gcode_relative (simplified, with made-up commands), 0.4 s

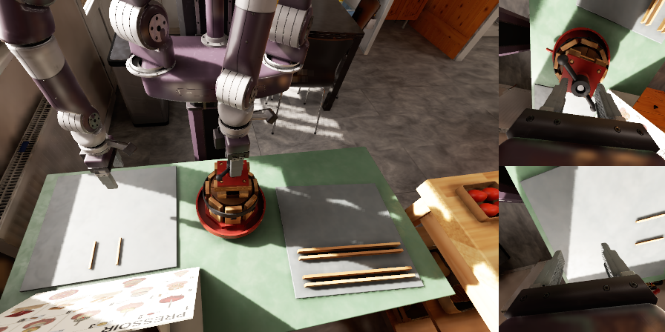R 245 -342 129, 0 0 -100, 100 -9 0, 70. L 347 -1 264, 0 0 -100, 100 6 0, 52. Base. Camera 724 -72 760, -58 18 -80, 18 98 9

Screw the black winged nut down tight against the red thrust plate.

T2 G91 G1 X-14.1 Y46.5 Z40.7 A-0.1 B-0.1 C0.0 S51.7
